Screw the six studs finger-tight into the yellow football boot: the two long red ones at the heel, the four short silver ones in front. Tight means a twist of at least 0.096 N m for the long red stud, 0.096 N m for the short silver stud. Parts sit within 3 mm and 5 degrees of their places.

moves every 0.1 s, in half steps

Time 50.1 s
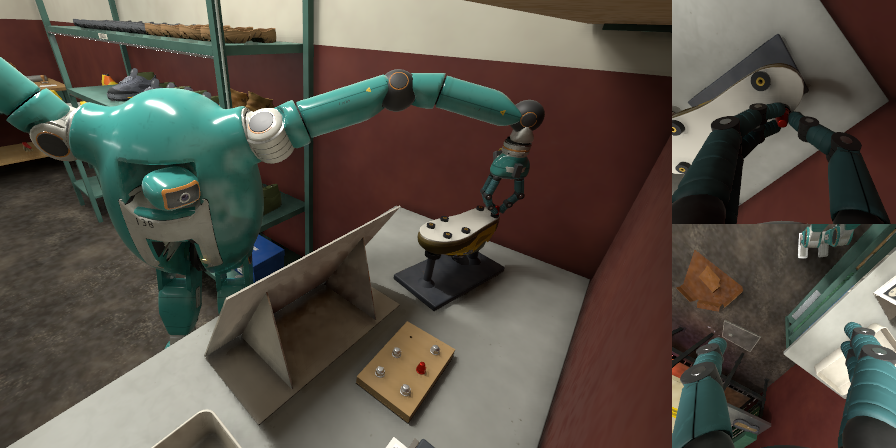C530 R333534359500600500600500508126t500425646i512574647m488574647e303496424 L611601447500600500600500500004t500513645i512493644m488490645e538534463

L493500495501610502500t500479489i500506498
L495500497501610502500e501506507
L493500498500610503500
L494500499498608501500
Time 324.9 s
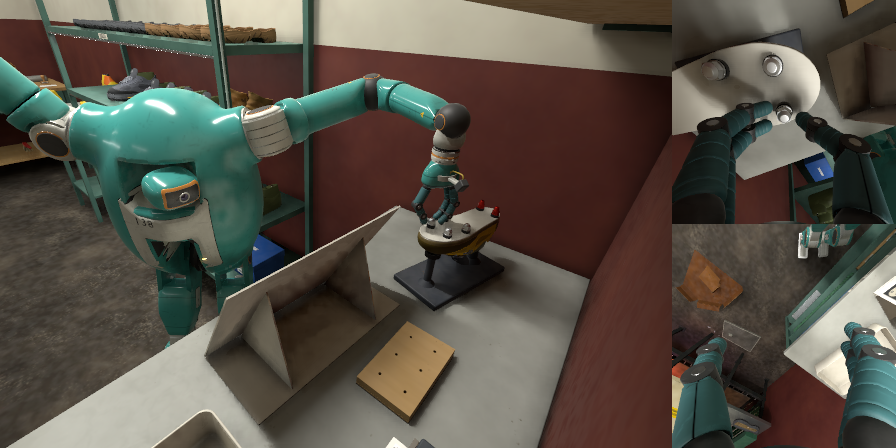C530 R333534359500600500600500508126t500425646i512574647m488574647e303496424 L564601431500600500410500457026t500522645i512478646m488479646e527540496

L499500498500386500500i500499500
L500502500500386500500i500502500e499490498
L498502501500386500500i500503500
L500500500500386500500e499490498
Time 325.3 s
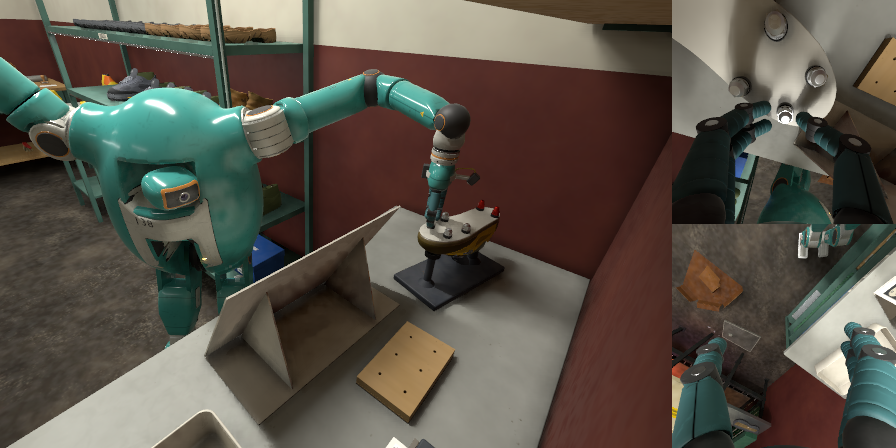C530 R333534359500600500600500508126t500425646i512574647m488574647e303496424 L564601431500600500464500407027t500522645i512478647m488479646e527538496

L500500500500386500500
L500500500500386500500e499490498
L500498500502386499500
L500498500500386500500e497488497
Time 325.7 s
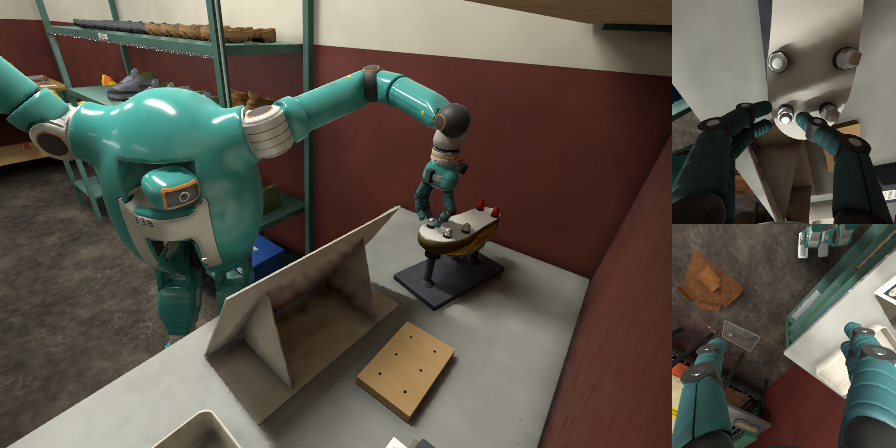C530 R333534359500600500600500508126t500425646i512574647m488574647e303495425 L564601431500600500548500413026t500522645i512479647m488479646e527535495

L500500500500384500500
L500500500500386500500e496488498
L500500500500386500500
L500500500500386500500e497488497
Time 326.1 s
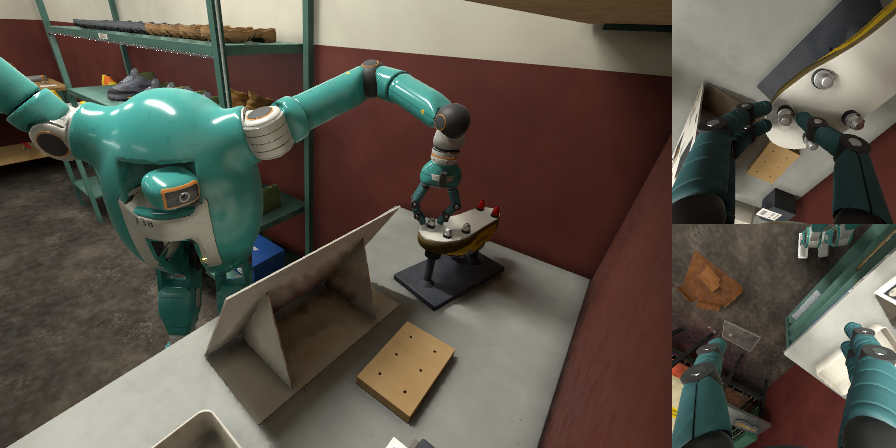C530 R333534359500600500600500508126t500425646i512574647m488574647e303496424 L564601431500600500600500493026t500522645i512479647m488479646e526532494

L500500500502386499500
L499500498500386500500e496486495
L499500498500386500500
L500500500499386498500e496486495
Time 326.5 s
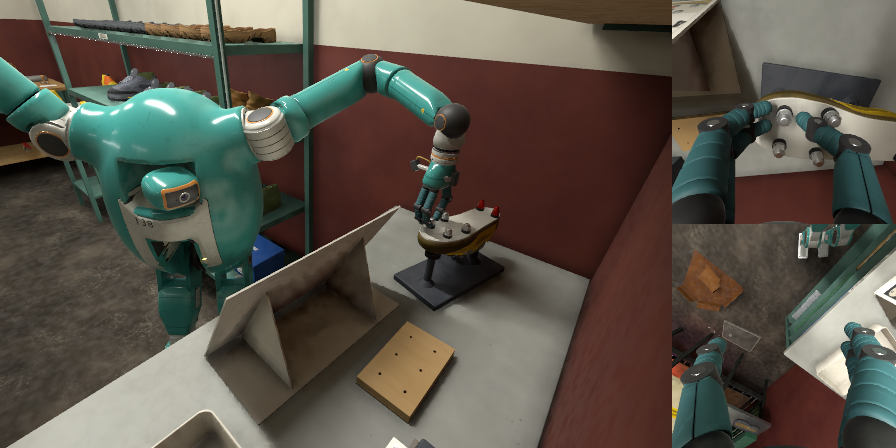C530 R333534359500600500600500508126t500425646i512574647m488574647e303496424 L564601431500600501570500572026t500522645i512479647m488479646e525528493

L500500500500392500500
L500500500500418500500
L500502497500450500500e500496497
L500500497500478500500
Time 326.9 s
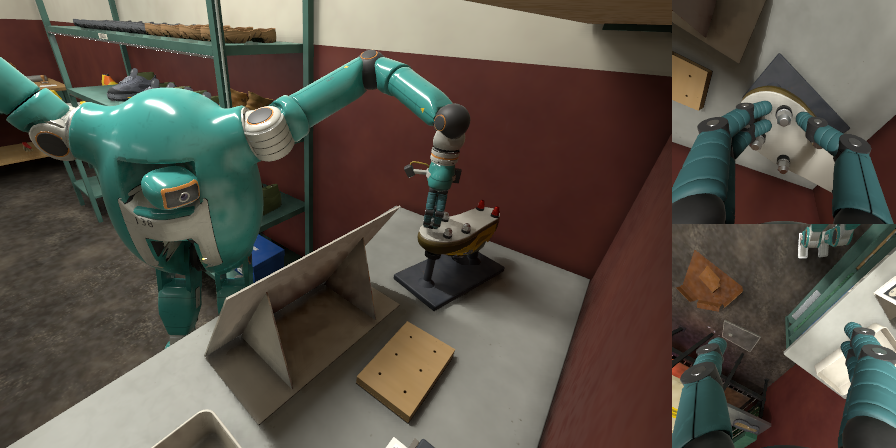C530 R333534359500600500600500508126t500425646i512574647m488574647e303496424 L564601430500600500523500597026t500522645i512479647m488479646e525526492

L500500500500494500500
hold
hold
Lt500496500i500504500m500504500
L501500502t500490500i500511500m500511500
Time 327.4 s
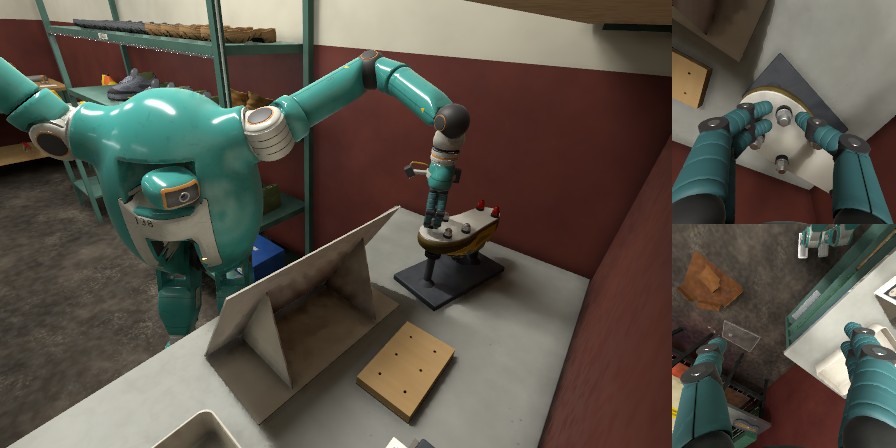C530 R333534359500600500600500508126t500425646i512574647m488574647e303496424 L564601430500600500523500597023t500520645i512480647m488480646e525526492

L501498502t500495499i500505499m500504499
Lt500498500i500503500m500502500
Lt500498500i500502500m500501500
Lt500489496i500508497m500508498
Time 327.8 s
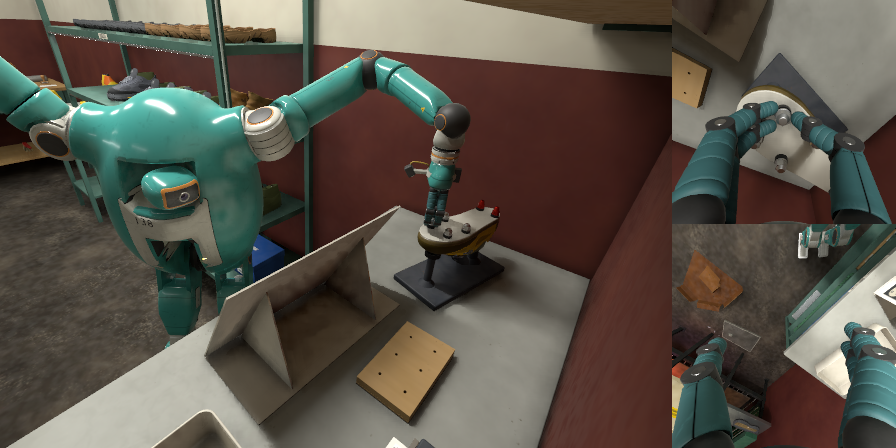C530 R333534359500600500600500508126t500425646i512574647m488574647e303496424 L564601431500600500523500597013t500516645i512486647m488485646e525526492

Lt500481492i500515494m500515495
L502500499t500478489i500517493m500517493
Li500513494
Lt500479489i500511495m500517493
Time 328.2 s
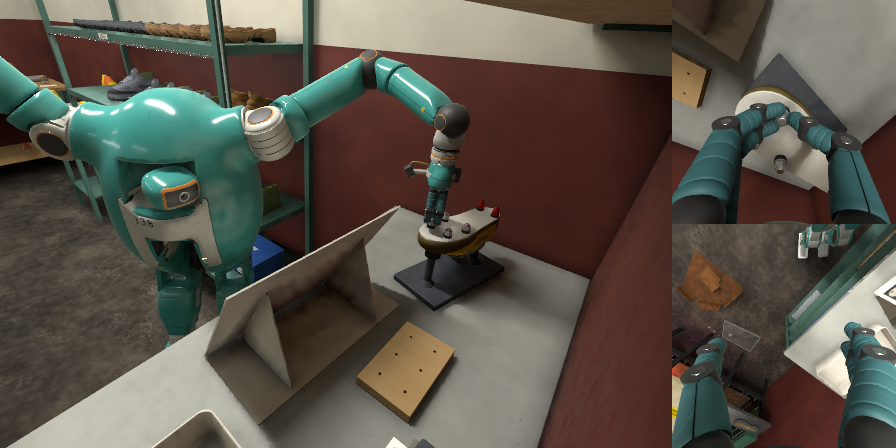C530 R333534359500600500600500508126t500425646i512574647m488574647e303496424 L564601431500600500523500597005t500512644i512493644m488488646e525526492

L500500497500504500500i500509496
L500500497500520500500i500502500m500518492
L500500497500540500500m500519491
L499500496500568500500e504512505
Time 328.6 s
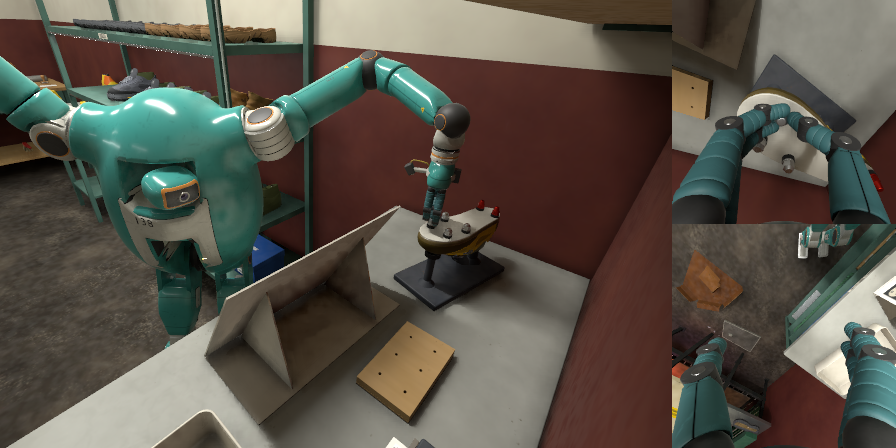C530 R333534359500600500600500508126t500425646i512574647m488574647e303496424 L564601431500600501543499590002t500512644i512498642m488487646e525526492

L499500496500592500500i500500501
L499500496500602500500e504516505
L498500494500604500500i500498501
L496500495500604500500e505516503
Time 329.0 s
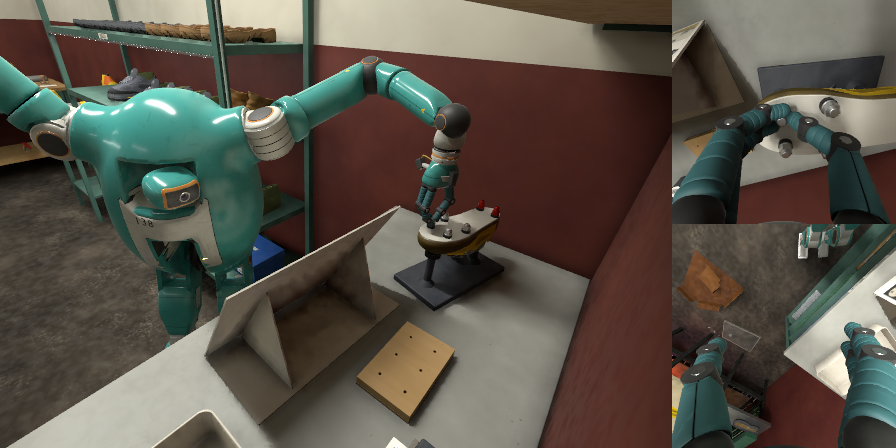C530 R333534359500600500600500508126t500425646i512574647m488574647e303496424 L564601431501600501593499536002t500512644i512499642m488488646e525529493

L496500495500604500500
L495500497501604502500t500481490i500497502e504516502
L495500497501602502500
L493500498501604502500
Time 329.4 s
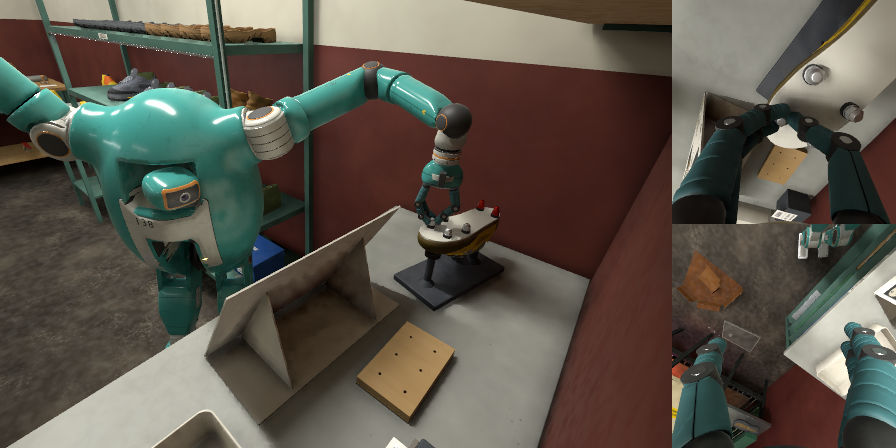C530 R333534359500600500600500508126t500425646i512574647m488574647e303496424 L565601431501600501592500460002t500512644i512498642m488488646e526533494

L494500499500604500500e502514506
L493500501501604502500
L493500501501602502500e502516506
L493500504501602502500t500480490i500496503
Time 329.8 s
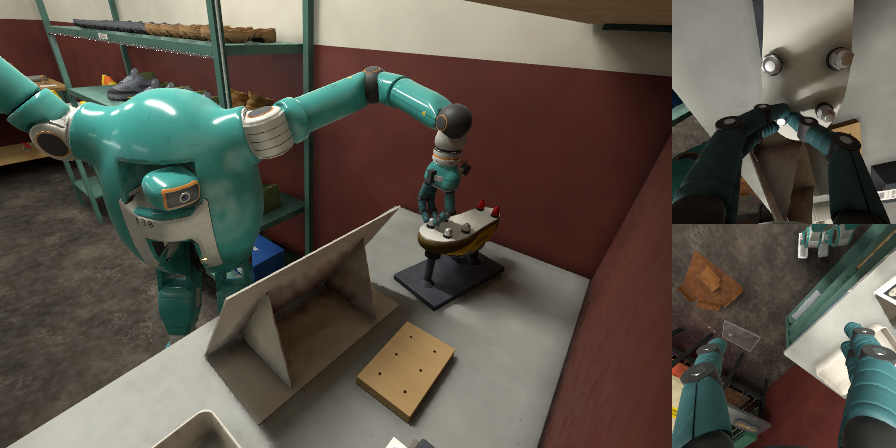C530 R333534359500600500600500508126t500425646i512574647m488574647e303496424 L565601430501600501546500411002t500512644i512498642m488488646e527535494

L494500505500604503500
L494500505501604502500e501514507
L495500507501602502500e501518507
L496500508501602502500t500481490i500495503e499512506
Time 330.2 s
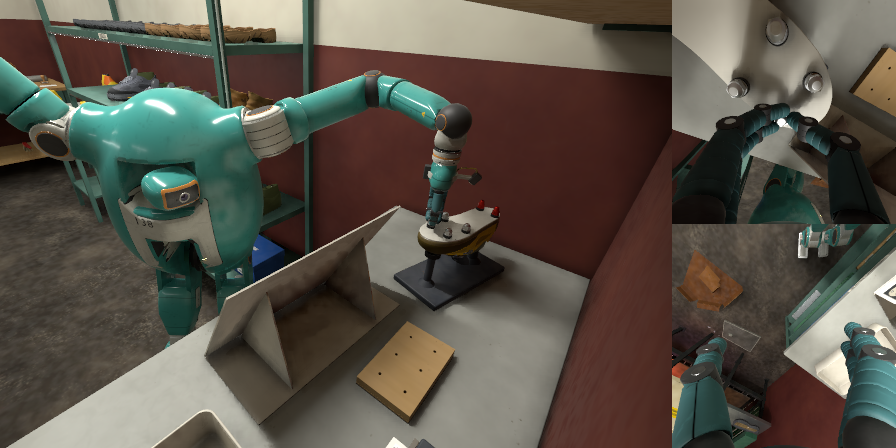C530 R333534359500600500600500508126t500425646i512574647m488574647e303496424 L564601430500600500461500408002t500512644i512498643m488487646e528538495

L496500508501602502500t500482490i500494503e499510506
L496500508500602500500t500482491e499510506
L499500508500604500500i500493504e499510506
L499502508503604500500
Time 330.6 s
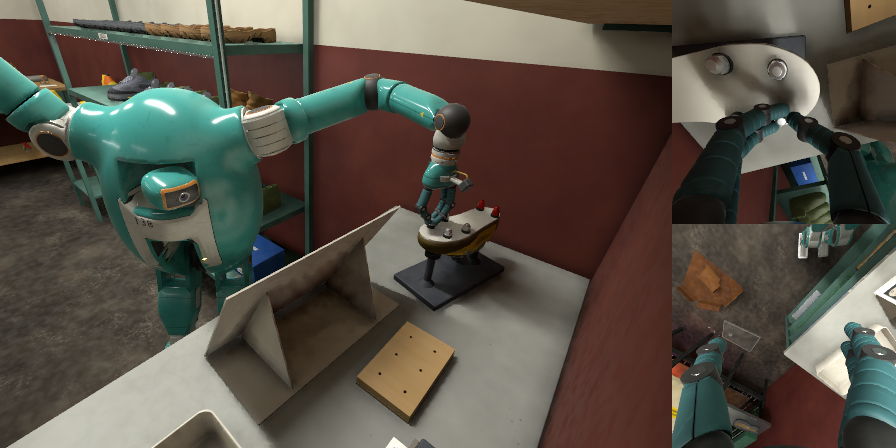C530 R333534359500600500600500508126t500425646i512574647m488574647e303496424 L564601430500600499407500463002t500512644i512498643m488487646e528540496

L502500509503602500500e501510502
L504500507503602500500t500483492e501514502
L505502506500602500500t500484492m500519491e501512502
L505500506500602500500i500492504m500518491e501508502
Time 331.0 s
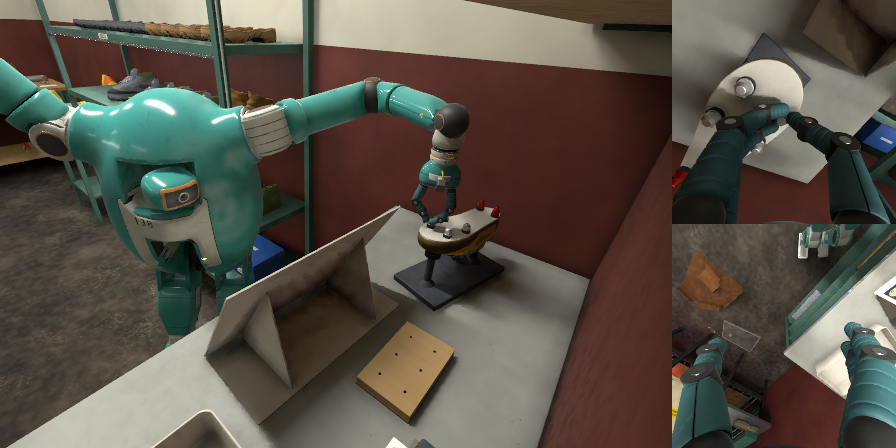C530 R333534359500600500600500508126t500425646i512574647m488574647e303496424 L563601430500600500408500539002t500512644i512497644m488487646e528543496

L507500505500594500500t500485492e501508502
L505502503502558499500
L507502502502522499500m500517491
Lt500486493
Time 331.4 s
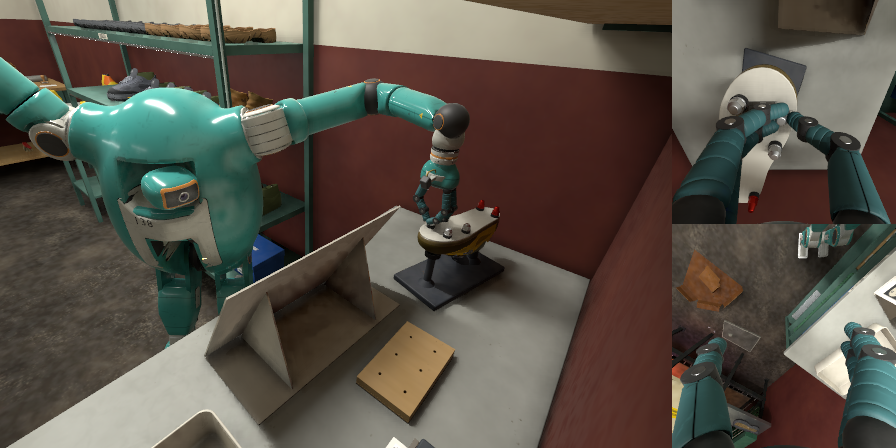C530 R333534359500600500600500508126t500425646i512574647m488574647e303496424 L563601431500600500427500569003t500512644i512497644m488487646e528543496

Li500492503
L503502500500500500500
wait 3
L500500500
hold
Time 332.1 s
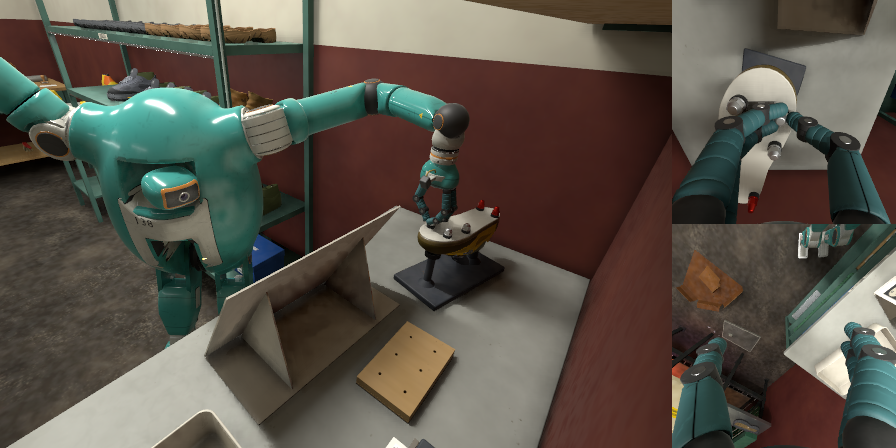C530 R333534359500600500600500508126t500425646i512574647m488574647e303496424 L563601431500600500427500569003t500511644i512496644m488486646e528543496

Lt500486493i500494503m500519491
L502500499
Lm500518491
L503500500500498500500t500494497i500498501m500509496
L506500501500494500500t500501500i500500499m500499500
L507500502502476499500t500502500i500498500m500498500
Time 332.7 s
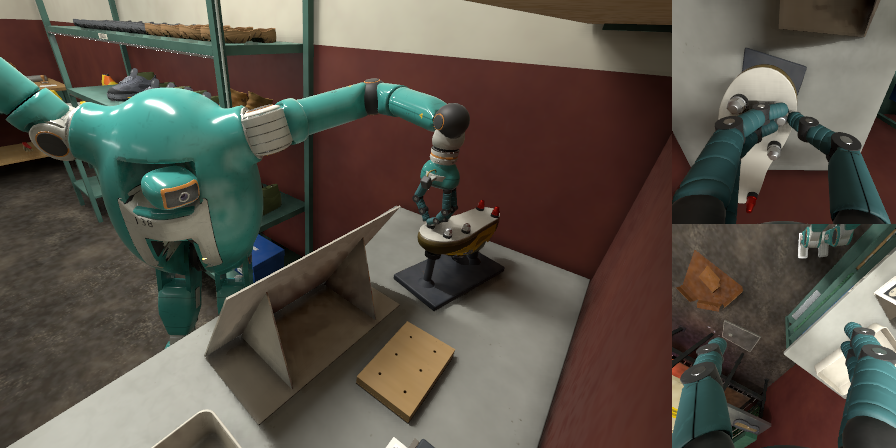C530 R333534359500600500600500508126t500425646i512574647m488574647e303496424 L563601431500600500424500566005t500513645i512497643m488486646e528543496

L505502503502452499500t500502500i500496500m500497500
L505502503500426500500t500503500i500494501m500496500e500496500
L505500503500402500500t500507500i500484502m500493500
L505500503502388499500t500508501i500480504m500495501e499492498
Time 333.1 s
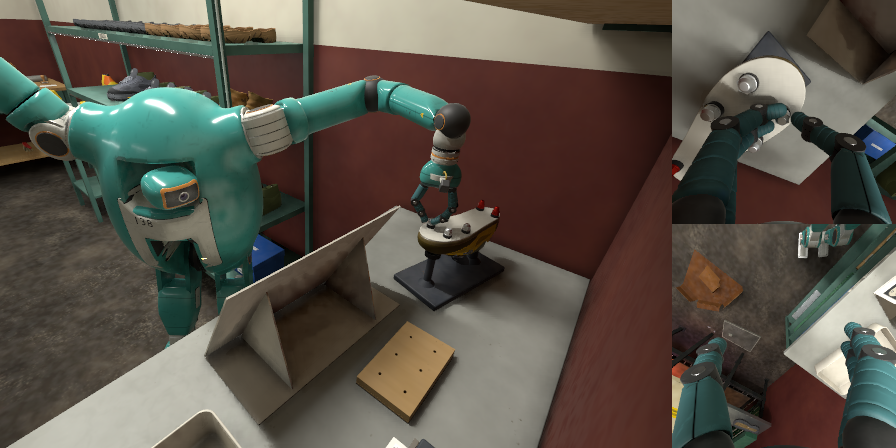C530 R333534359500600500600500508126t500425646i512574647m488574647e303495425 L564601430500600500401500510015t500518645i512492643m488481646e528542496

L504502505502384499500t500506501i500478505
L501502502500384500500i500483503e497492500
L498500501500384500500i500497501
L500500500500384500500i500503500e497490500
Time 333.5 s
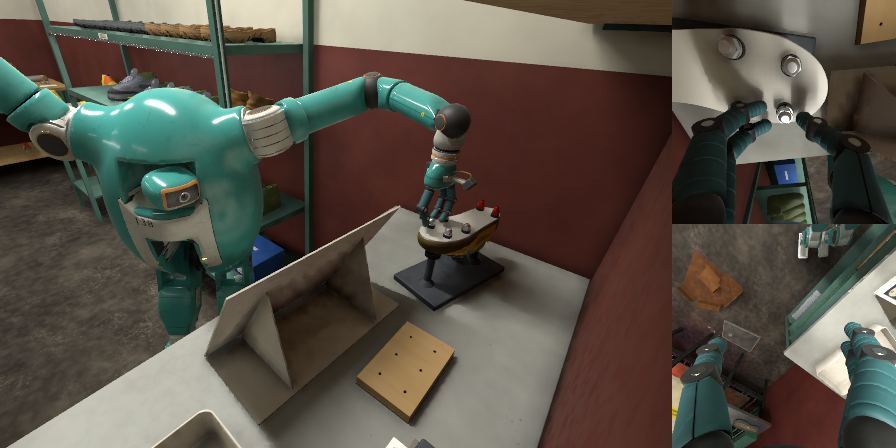C530 R333534359500600500600500508126t500425646i512574647m488574647e303496424 L564601431500600500422500438029t500522646i512473647m488478647e527539496

L499500498500384500500
L499500498500386500500e499490498
L500500500502388499500i500502500
L503500500500386497500e499490498
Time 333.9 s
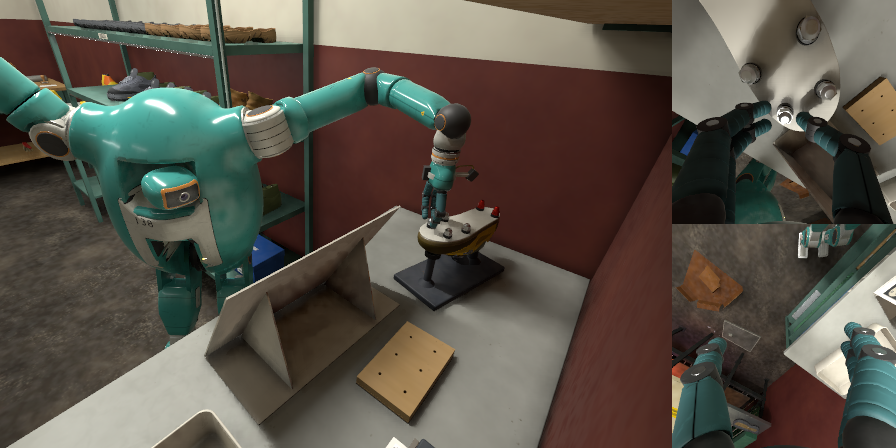C530 R333534359500600500600500508126t500425646i512574647m488574647e303496424 L564601431500600500498500400027t500522646i512478647m488478647e527537495

L503500500499384498500
L500498500500384500500e496488498
L498498501500386500500
L498500501500386500500e496488498
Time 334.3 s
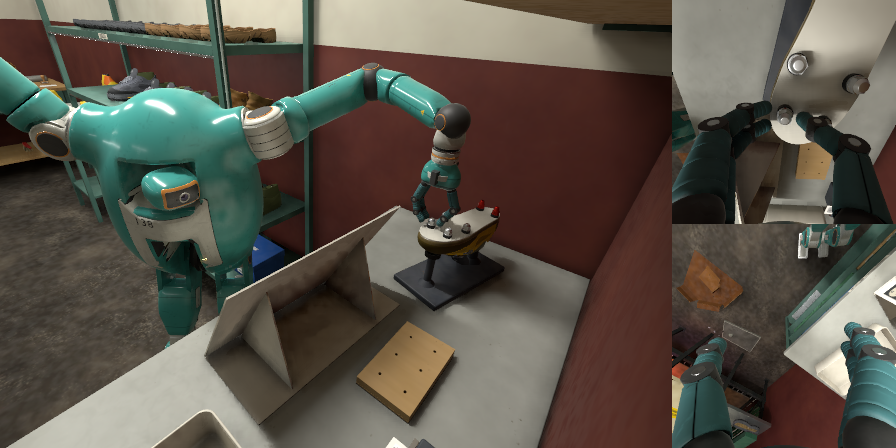C530 R333534359500600500600500508126t500425646i512574647m488574647e303496424 L564601431500600501582500443026t500522646i512479647m488478647e526534495

L500500500500386500500
L500500500500386500500e499488496
L500500500500386500500
L500500497499386498500e497486497
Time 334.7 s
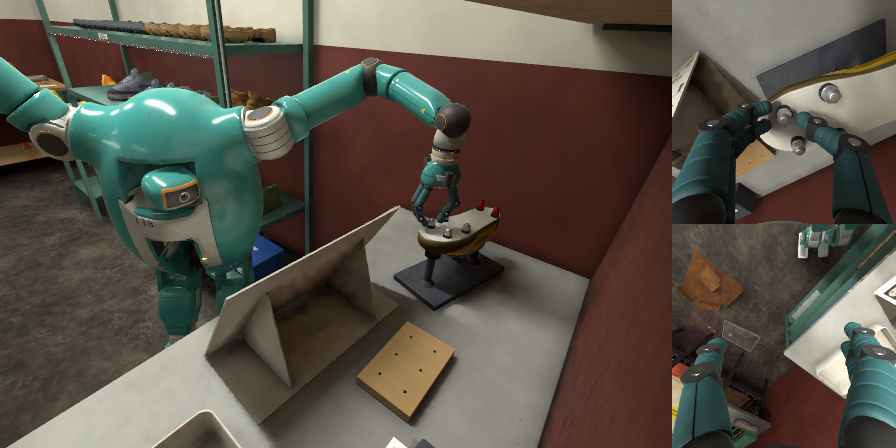C530 R333534359500600500600500508126t500425646i512574647m488574647e303496424 L564601431500600500596500527026t500522646i512479647m488478647e526531494

L499500498500386500500
L500500500500386500500e498486494
L500500500500384500500
L499500498500406500500
